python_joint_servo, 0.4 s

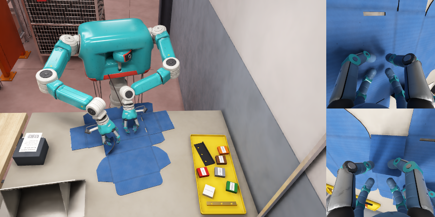R joints 81 43 -74 75 88 -65 -86, 606 -152 66, 26 24 -94, -69 72 0, 38, tips 0 -25 123, 27 0 123, 0 26 123, -27 0 123. L joints 86 14 -82 78 -121 74 128, 528 -39 21, 45 -3 -89, 67 68 31, 30, tips 0 22 123, 21 0 123, 0 -21 123, -22 0 123. Torso joints 429. Base. Camera 1393 -241 1061, -66 29 -70, 34 94 7
right.servo_j([1.406, 0.751, -1.289, 1.302, 1.529, -1.132, -1.498])
right.gripper.move(0.038)
right.move_thumb(0.000, -0.025, 0.123)
right.move_index(0.027, 0.000, 0.123)
right.move_middle(0.000, 0.026, 0.123)
right.move_ring(-0.027, 0.000, 0.123)
left.servo_j([1.502, 0.253, -1.438, 1.353, -2.109, 1.298, 2.239])
left.gripper.move(0.030)
left.move_thumb(0.000, 0.022, 0.123)
left.move_index(0.021, 0.000, 0.123)
left.move_middle(0.000, -0.021, 0.123)
left.move_ring(-0.022, 0.000, 0.123)
torso.move(0.429)
base.move(0.000, 0.000, 0.000)

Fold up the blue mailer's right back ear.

right.servo_j([1.395, 0.676, -1.330, 1.248, 1.506, -1.080, -1.477])
right.gripper.move(0.039)
right.move_thumb(0.000, -0.026, 0.123)
right.move_index(0.026, 0.000, 0.123)
right.move_middle(0.000, 0.027, 0.123)
left.servo_j([1.479, 0.237, -1.458, 1.332, -2.118, 1.277, 2.236])
left.gripper.move(0.064)
left.move_thumb(0.000, 0.022, 0.124)
left.move_index(0.049, 0.000, 0.128)
left.move_middle(0.000, -0.056, 0.127)
left.move_ring(-0.021, 0.000, 0.123)
